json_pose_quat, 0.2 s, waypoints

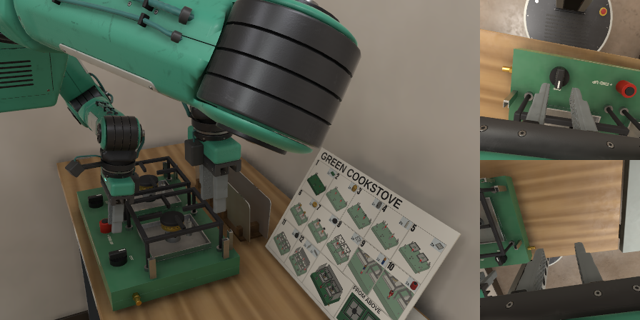R 332 -284 321, 0 0 -100, -1 -100 0, 40. L 212 -40 164, -13 0 -99, 4 100 0, 28. Base. Camera 32 -901 717, 45 79 -42, 87 -48 3
{"right": {"position": [0.332, -0.284, 0.321], "rotation": [0.001, -1.000, 0.003, -0.001], "gripper": 0.040}, "left": {"position": [0.212, -0.040, 0.164], "rotation": [0.067, -0.022, -0.997, 0.001], "gripper": 0.028}, "base": [0.000, 0.000, 0.000]}

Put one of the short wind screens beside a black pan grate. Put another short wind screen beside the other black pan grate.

{"right": {"rotation": [0.000, -1.000, -0.002, -0.001]}, "left": {"position": [0.212, -0.039, 0.182], "rotation": [0.068, -0.022, -0.997, -0.002]}, "base": [0.001, 0.000, 0.000]}
